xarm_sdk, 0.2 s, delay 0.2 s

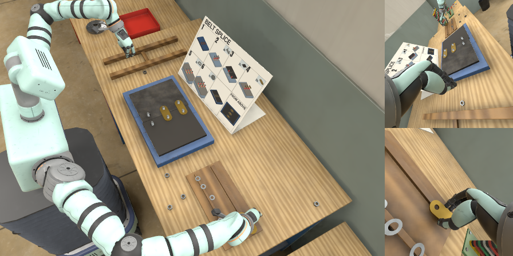R 588 -544 878, 1 0 -100, 99 17 1, 29, tips 13 17 104, 18 59 106, 3 60 105. L 471 269 1004, -1 1 -100, -42 91 1, 0, tips 11 -40 102, 18 -37 104, 3 -41 105. Base. Camera 290 -717 1887, 25 50 -83, 90 -44 0
right.set_servo_cartesian([587.5, -543.8, 877.7, 179.6, -0.1, 99.5])
right.set_gripper_position(311)
right.move_thumb(12.9, 17.3, 104.4)
right.move_index(18.1, 58.9, 105.6)
right.move_middle(3.0, 59.9, 104.7)
left.set_servo_cartesian([470.6, 269.5, 1004.0, 179.3, -0.4, -155.1])
left.set_gripper_position(0)
left.move_thumb(10.6, -39.5, 102.4)
left.move_index(17.8, -37.0, 103.7)
left.move_middle(3.1, -41.1, 105.0)
base.move(0.0, 0.0, 0.0)

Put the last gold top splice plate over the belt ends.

right.set_servo_cartesian([586.8, -543.6, 891.5, 179.6, 0.0, 99.6])
right.set_gripper_position(96)
right.move_thumb(14.9, 29.3, 102.4)
right.move_index(17.0, 48.3, 103.2)
right.move_middle(3.0, 54.4, 104.3)
left.set_servo_cartesian([470.4, 269.8, 1004.1, 179.4, -0.4, -155.1])
left.move_thumb(14.4, -47.0, 99.4)
left.move_index(17.0, -33.3, 101.9)
left.move_middle(3.6, -37.2, 103.0)
base.move(-0.1, 0.2, 0.0)
